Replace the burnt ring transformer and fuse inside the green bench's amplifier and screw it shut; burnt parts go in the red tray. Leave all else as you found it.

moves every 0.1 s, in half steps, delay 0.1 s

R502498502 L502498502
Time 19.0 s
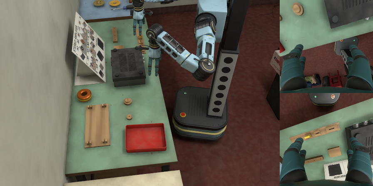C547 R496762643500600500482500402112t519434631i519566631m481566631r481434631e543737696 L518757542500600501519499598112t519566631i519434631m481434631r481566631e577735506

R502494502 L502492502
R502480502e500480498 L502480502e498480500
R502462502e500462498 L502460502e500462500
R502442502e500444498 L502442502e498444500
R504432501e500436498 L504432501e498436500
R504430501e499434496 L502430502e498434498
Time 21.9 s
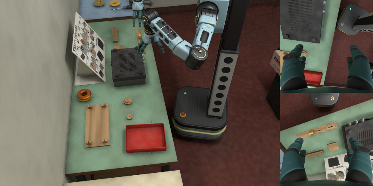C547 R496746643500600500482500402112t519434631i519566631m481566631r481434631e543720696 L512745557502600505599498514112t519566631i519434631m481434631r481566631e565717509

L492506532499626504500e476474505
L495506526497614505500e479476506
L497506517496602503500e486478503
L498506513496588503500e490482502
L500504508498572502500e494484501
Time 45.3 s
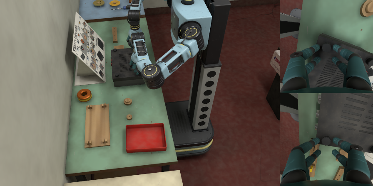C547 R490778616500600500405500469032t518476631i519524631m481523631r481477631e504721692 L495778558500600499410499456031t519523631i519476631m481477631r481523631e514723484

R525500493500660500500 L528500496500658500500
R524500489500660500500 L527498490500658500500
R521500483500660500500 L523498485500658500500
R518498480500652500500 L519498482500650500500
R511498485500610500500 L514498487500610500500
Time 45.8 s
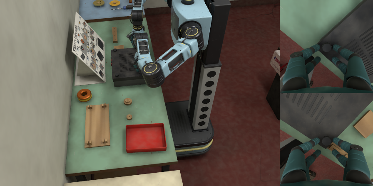C547 R494778615500600500437500577032t518476631i519524631m481523631r481477631e505725691 L500778557499600500426499568031t519523631i519476631m481477631r481523631e514719482

R508498490500564500500 L507498493500564500500
R504500497
hold
L502500500
hold
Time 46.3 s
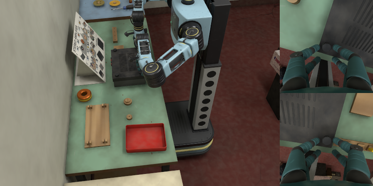C547 R494778613500600500470500595032t518476631i519524631m481523631r481477631e504728689 L501778556499600501457499590031t519523631i519476631m481477631r481523631e515717480

Rt500506500i500495500m500496500r500504500 Lt500494500i500505500m500504500r500496500
R502500500500498500500 L502500500500498500500
R504500501m500495500r500505500 Lt500494499i500505500m500504500r500496500
R504500501500496500500t500504500i500495500m500496500r500504500 L502500502500496500500t500499499i500505500m500504500r500496500
Rt500503499i500496499m500497499r500503499 Lt500497499i500502500m500501500r500499500
R502500502500496500500t500506497i500492497m500493497r500507497 L504500499500496500500t500494498i500506498m500505498r500495498
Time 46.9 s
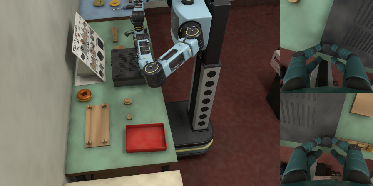C547 R494778614500600500469500595022t518482631i519520631m481518631r481482631e504728689 L501778556499600500456499590022t519519631i519481631m481481631r481519631e515718480

R502500502500496500500t500508496i500487495m500489496r500511496 L502498500500496500500t500491497i500511496m500509497r500490497
R502498502500492500500 L502498500500492500500t500490497i500513495m500511496r500489496
R502498502500484500500t500509498 L500498500500484500500t500490497
R501498504500470500500i500488496 L500498502500470500500
R499498506500450500500e500484508 L497498505500450500500
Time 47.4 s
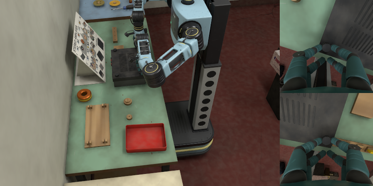C547 R494779614500600500465500594019t518483630i519518630m481508627r481492627e504728690 L501778556499600501452499588019t518518631i519483631m481491627r481509627e515718481

R496498511500416502500t500508497 L494498509500416500500
R491498514500384502500 L488498511500384500500
R485498515500362500500 L484498509500362500500e492512512
R480498514500352500500 L481498508500352500500
R477496509500348500500 L478500502498348500500
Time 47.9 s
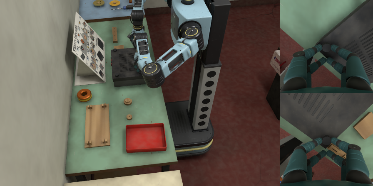C547 R494779615500600500425500567019t518483631i519519631m481507627r481493627e505724692 L499778558499600500417499556019t518518631i519483631m481492627r481508627e514720482

R478498504500346500500e494480501 L477500499498346500500
R477498499500346500500 L478500494498346500500
R480498492500346500500 L482498489500346500500
R481498488500346500500 L485500485500348502500
R484496483500346500500 L488500480500348502500
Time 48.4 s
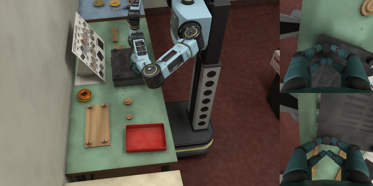C547 R490779616500600500405500470019t519483631i519518631m481507627r481493627e504721692 L494778558500600499409499458019t518517631i519482631m481492627r481508627e514723483

R490496480500346500500e480490484 L491500477500348500500
R495498476500346500500e478488480 L495500476500346500500
R499498476500346500500e477486478 L501500475500346500500
R505498474500346500500 L505498476500346500500
R509498474500346500500 L510498478500348500500e521508483
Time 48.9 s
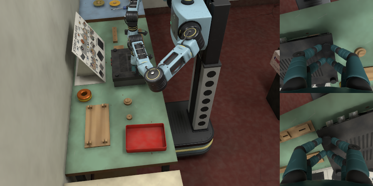C547 R487778613500600500489500401019t518483630i519519631m481507627r481493627e500719688 L492778553501600499502499400019t518517631i519482631m481492627r481508627e518726481

R516498476498346500500 L514498479500348500500
R518498480498346500500 L519498482500348500500
R523498483500344500500 L522498485500346500500
R526498489500344500500 L525498491500346500500
R529498492500346500500e492488491 L525498495500346500500
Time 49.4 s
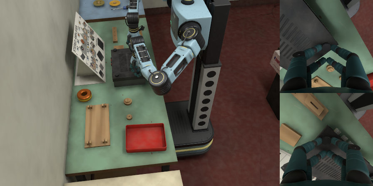C547 R488778610500600500574500433019t518483631i519518631m481507627r481493627e497718685 L495778549501600501582499442019t518517631i519482631m481492627r481508627e522729478

R528498498500346500500e495484497 L525498501498348500500
R529498502500346500500e498484500 L524498505500348500500
R526498507500346500500e501484504 L523498512500348500500
R525498511500346500500e504484509 L521498514500346500500
R522500516500346500500e507484513 L518498519500346500500e498528519
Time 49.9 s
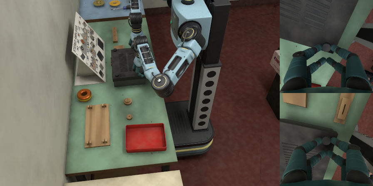C547 R492778609500600500591500542019t518483631i519518631m481507627r481493627e496715684 L500778549500600501586499551019t518517631i519482631m481492627r481508627e525733478

R516500519500354500500 L514498520500354500500e496528519
R511500516500394500500 L511498514500394500500
R506498509500438500500 L506498509500438500500
hold
hold
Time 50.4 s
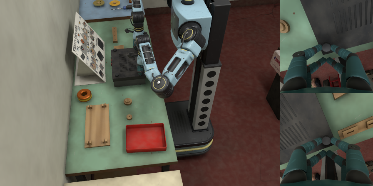C547 R495778611500600500530500595019t519483631i519518631m481507627r481493627e498713687 L502778553499600501521499598019t518517631i519482631m481492627r481508627e525738481

hold
hold
Rt500506498i500491497 Lt500493498i500509497
R502500500500504502500t500502499i500497499 L504498497500502500500t500498499i500503499
R502500498500506502500t500499500i500501500m500501500r500499500 L504500497500506500500t500501500i500499500m500499500r500501500
R501500496500516500500t500497500i500503500m500503500r500497500 L501500496500516500500t500503500i500497500m500497500r500503500
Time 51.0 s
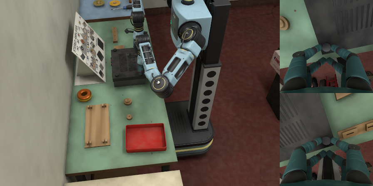C547 R495778612500600500524500597019t519482631i519518631m481507627r481493627e498713687 L502778553500600501515499599019t518518631i519482631m481492627r481508627e525739482

R498500490500556500500t500495500i500505500m500506501r500494501 L498500490500556500500t500505500i500495500m500494501r500506501
R495498485500600500500 L495500485500600500500t500505500i500494500m500490503r500510503
R488498482500636500500t500498500i500502500m500507501r500493501 L490500482500634500500i500497500m500489503r500511503
R482498483500652500500t500499500m500508502r500492502e491512484 L484500483500650500500t500501500m500490503r500510503
R479500488500658500500m500508502r500492502e493512487 L481500486500656500500
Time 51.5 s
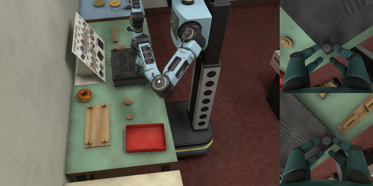C547 R493778610500600500571500571029t519477631i519523631m481514628r481486628e497714685 L501778550500600501563499577031t518524631i519476631m481482629r481518629e525736479

R478500492500660500500m500507502r500493502e496512491 L480498490502658500500m500496501r500504501
R477500499500660500500m500505502r500495502e499512496 L479498496502660500500
R478498502500660500500e502512502 L476496501502660500500
R479498508500660500500i500501500m500502501r500498501e505508503 L477498507500660500500
R480498512500660500500 L478498511500658502500
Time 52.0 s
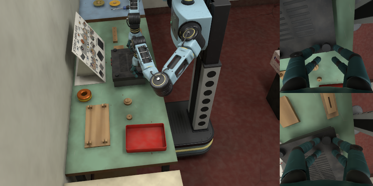C547 R490778609500600500598500481030t519477631i519523631m481522631r481478631e496717684 L497778548502600501600499491031t518524631i519476631m481477631r481523631e523730478

R483500518500660500500 L483500516500658502500
R488500523500660500500 L485500517500658500500
R493500526500660502500 L490500520500658500500e475480515
R499500527500660500500 L495498524500660500500
R503500526500660500500 L503498524500660500500
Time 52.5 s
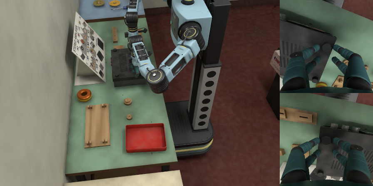C547 R487778612500600500517500401031t519477631i519524631m481523631r481477631e499719686 L492778551501600499529499404031t518524631i519476631m481477631r481523631e519727480

R509500523500660500500 L507498525500660500500
R515498522500660500500e520508518 L513498522500658500500
R518498519500660500500e518504517 L517498521500658500500
R524498516500660500500e515502513 L520498516500658500500
R525500511500660500500 L523498514502658500500
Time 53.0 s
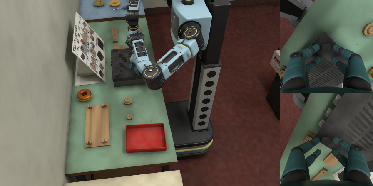C547 R488778615500600500427500432031t519477631i519524631m481523631r481477631e503721691 L493778556500600499436499423031t518524631i519476631m481477631r481523631e515724483

R526500505500660500500 L526498507502658500500
R526500499500660500500 L527498503502660500500
R527500492500660500500 L528500496500660500500e499478494
R526500487500660500500 L527500492500658502500e503476487
R521500481500660500500 L524500487500658500500
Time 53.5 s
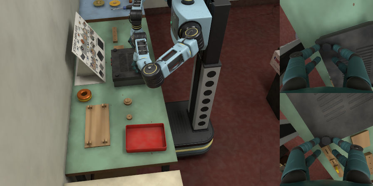C547 R492778616500600500410500543031t519477631i519524631m481523631r481477631e505723692 L498778558499600500405499531031t518524631i519476631m481477631r481523631e514721483

R516498480500652500500 L519498484500650500500
R511498483500612500500 L514498487500610500500
L509498492500564500500
hold
R504500499500508500500
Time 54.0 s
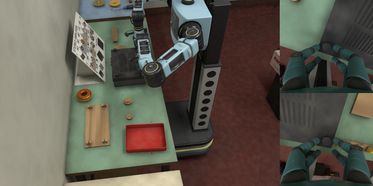C547 R494778613500600500469500595031t519477631i519524631m481523631r481477631e504728689 L502778556499600500456499590031t518524631i519476631m481477631r481523631e515717481

hold
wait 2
Rt500504500i500496500m500495500r500505500 L502500500t500495500i500505500m500504500r500496500
R502500502500498500500 L502502500500498500500
Rt500504500i500496500m500495500r500505500 L500502500500496500500t500495500
R502500502500496500500t500504500i500496500m500496500r500504500 Lt500496500i500505500m500504500r500496500
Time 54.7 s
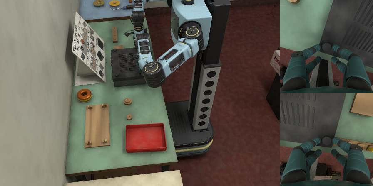C547 R494778613500600500470500595026t519480631i519522631m481520631r481480631e504728689 L502778556499600500457499590025t518520631i519479631m481480631r481520631e515717481

Ri500496500 L500500500500496500500t500498499i500503499m500502499r500498499
R502498502500494502500t500501500i500497499m500496499r500504499 L500500500500496500500t500495498i500507498m500506498r500494498
R502498502500490502500t500504498i500492497m500492497r500508497 L500500500500492500500t500493497i500511496m500509497r500491497
R501498504500484500500t500507497i500488495m500488495r500512495 L500500502500484500500
R501500504500470500500i500488496e499488504 L499498504500470500500t500492498i500511496m500507498r500493498
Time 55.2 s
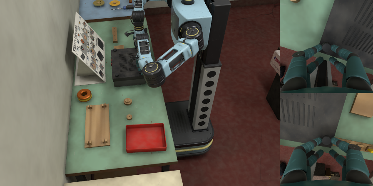C547 R495778614500600500467500594021t519482631i519519631m481514630r481486630e504728690 L501778556499600500454499589020t518518631i519482631m481486629r481514629e515717481

R499500506500452500500t500508497i500488496m500493497r500507497 L497498505500450500500i500512496
R494498509500416500500t500508498 L491498508500416500500
R490498512500384500500m500497499r500503499 L488500511500386502500
R484498513500362500500 L482500512500362502500t501491497i500512496m500501499r500498499
R482498510500352500500 L479500508500352500500e493512514
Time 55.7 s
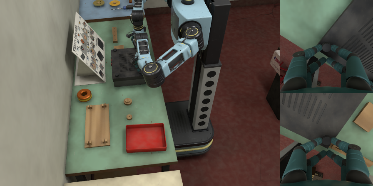C547 R494779615500600500439500580019t519483630i519518630m481507627r481493627e505725691 L500778557500600500429500570019t518518631i519483631m481492627r481508627e514719482

R479498506500348500500 L476498503500348500500
R478498502500346500500e492478500 L477498497500348500500
R479498496500346500500 L478500490500348500500
R480498490500346502500 L481500486500348500500
R481498486500346502500 L484500483500348500500
